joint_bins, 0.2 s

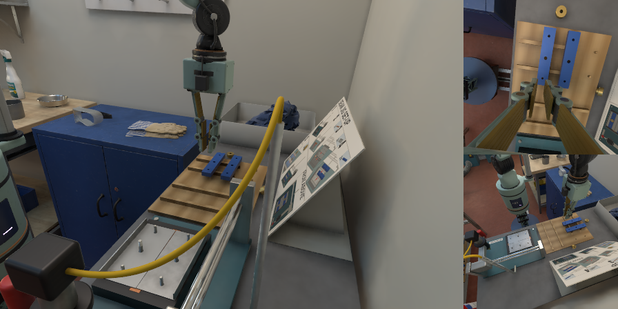R joints -28 30 112 -2 39 119, 639 320 112, 0 -2 -100, 100 1 0, 15. Torso joints 155. Camera 899 -373 439, -23 87 -44, 96 28 5

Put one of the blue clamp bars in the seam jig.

119 136 118 127 131 139 22 128
